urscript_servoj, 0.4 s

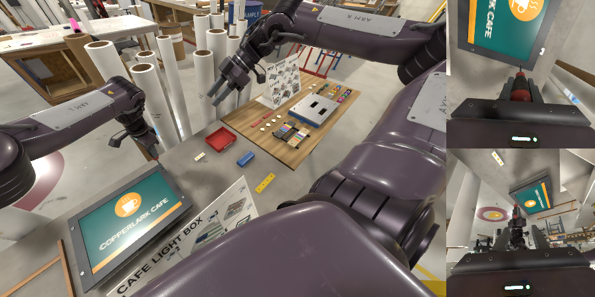R joints -26 116 34 101 -46 53 67, 510 -248 1308, 16 69 -71, -97 23 0, 47. L joints 101 -6 -120 46 -74 29 77, 603 6 1086, 0 0 -100, 92 40 0, 29. Torso joints 873. Base. Head -32 50. Camera 121 -43 1579, 54 -34 -77, -53 -85 0
servoj([-0.4535, 2.0184, 0.5989, 1.7590, -0.8010, 0.9273, 1.1683]) # right
rq_move(147) # right
servoj([1.7599, -0.1053, -2.0874, 0.8108, -1.2958, 0.5040, 1.3443]) # left
rq_move(188) # left
set_torso([0.873])
set_base([0.000, 0.000, 0.0000])
set_head([-0.5573, 0.8792])

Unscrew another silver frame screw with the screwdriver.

servoj([-0.4581, 2.0152, 0.5971, 1.7625, -0.7968, 0.9211, 1.1662]) # right
servoj([1.7414, -0.0936, -2.0539, 0.8123, -1.3048, 0.4614, 2.1704]) # left
rq_move(254) # left
set_torso([0.878])
set_base([0.000, 0.000, 0.0002])
